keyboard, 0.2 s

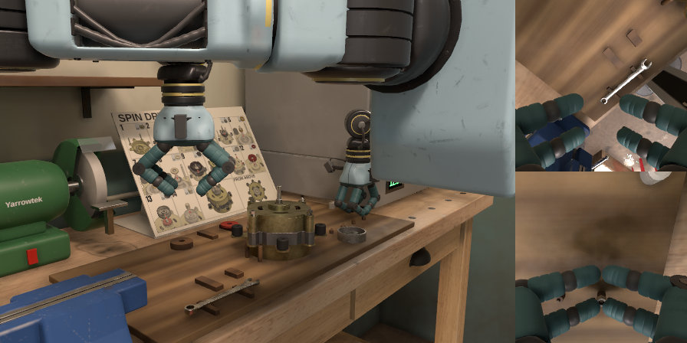R 233 301 1047, 0 100 0, 68 0 73, 0, tips 19 -8 109, 19 9 109, -19 9 109, -19 -9 109. L -102 156 643, 0 100 0, 100 0 4, 29, tips 18 23 109, 19 -23 109, -19 -23 109, -19 23 109. Base. Camera 318, 0 18 98, 100 0 0

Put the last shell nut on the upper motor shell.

R> x1 thumb 0 0 -1 index 0 -1 -2 middle 0 -1 -2 ring 0 1 -2
